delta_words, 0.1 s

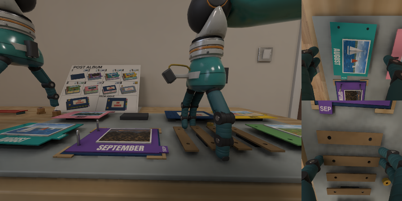R 106 89 221, 0 100 2, -7 -2 100, 106, tips 0 -63 146, 12 59 147, -12 61 147. L -283 34 236, 0 100 -1, 8 1 100, 126, tips 0 72 145, 12 -71 146, -12 -71 147. Base. Head 1 6. Camera 118, 0 10 99, 100 0 0

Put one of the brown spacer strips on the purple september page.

R right 0 close 17t500507501i500496501m500494501 L left 16 away 1 tipaway 0 close 1t500500501i500500500m500501500 B500500500 E501500
